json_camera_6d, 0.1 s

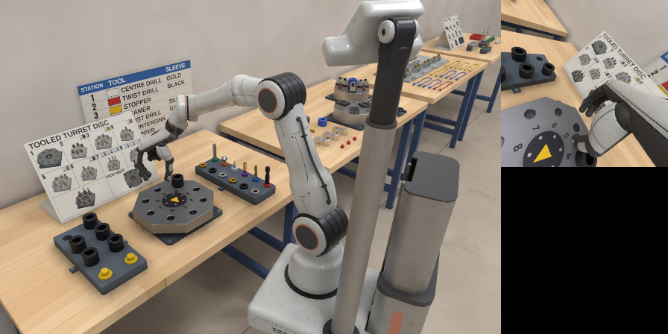R -337 30 1389, 1 87 50, -98 -10 19, 55, tips 21 28 176, 34 104 178, 9 105 178, -14 58 91, -31 57 81. Base. Camera 855, 1 -87 -50
{"arm": {"position": [-0.337, 0.030, 1.389], "rotation": [-0.210, 0.488, -0.847, -0.978, -0.097, 0.186], "gripper": 0.055, "thumb": [0.021, 0.028, 0.176], "index": [0.034, 0.104, 0.178], "middle": [0.009, 0.105, 0.178], "ring": [-0.014, 0.058, 0.091], "little": [-0.031, 0.057, 0.081]}, "base": [0.000, 0.000, 0.000]}

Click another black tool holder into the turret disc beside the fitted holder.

{"arm": {"position": [-0.377, 0.046, 1.360], "rotation": [-0.208, 0.488, -0.848, -0.978, -0.101, 0.182], "gripper": 0.054, "thumb": [0.022, 0.028, 0.176], "index": [0.034, 0.104, 0.178], "middle": [0.009, 0.105, 0.178], "ring": [-0.015, 0.058, 0.093], "little": [-0.031, 0.057, 0.082]}, "base": [0.000, 0.000, 0.000]}
